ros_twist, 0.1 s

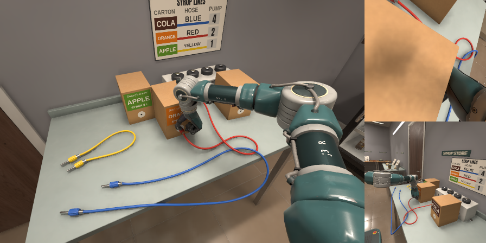R 604 -255 908, 14 48 -87, -11 -86 -50, 8, tips 19 30 107, 18 61 107, 7 45 63, -10 43 56, -22 41 51. Base. Head -24 40. Camera 133 -39 1412, 69 -31 -65, -41 -91 0

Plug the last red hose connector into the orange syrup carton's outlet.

twist: {linear: {x: -0.025, y: -0.027, z: 0.211}, angular: {x: -0.10, y: 0.02, z: 0.31}}
gripper: {position: 0.016}
thumb: {thumb_x: -0.006, thumb_y: -0.025, thumb_z: -0.002}
index: {index_x: 0.001, index_y: 0.039, index_z: 0.002}
middle: {middle_x: 0.000, middle_y: 0.000, middle_z: 0.030}
ring: {ring_x: 0.000, ring_y: 0.000, ring_z: 0.010}
little: {little_x: 0.003, little_y: -0.012, little_z: 0.022}
cmd_vel: {linear: {x: 0.000, y: 0.000}, angular: {z: 0.00}}
head: {pan: 0.00, tilt: 0.00}
